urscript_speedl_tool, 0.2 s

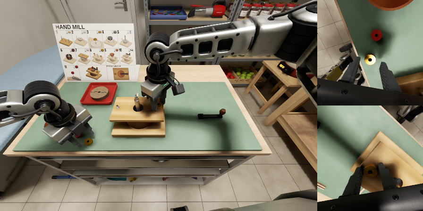R 0 347 305, 0 100 0, -63 0 -78, 36. L -268 414 204, 0 100 0, 49 0 87, 44. Base. Head -8 49. Camera 471, 0 76 65, 100 0 0

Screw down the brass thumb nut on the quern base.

speedl(in_tool([-0.001, 0.001, 0.005, 0.00, 0.01, -0.07]), a=5) # right
rq_move(208) # right
speedl(in_tool([0.000, 0.000, 0.000, 0.00, 0.00, 0.00]), a=5) # left
rq_move(153) # left
set_base([0.000, 0.000, 0.00])
set_head([0.00, 0.00])
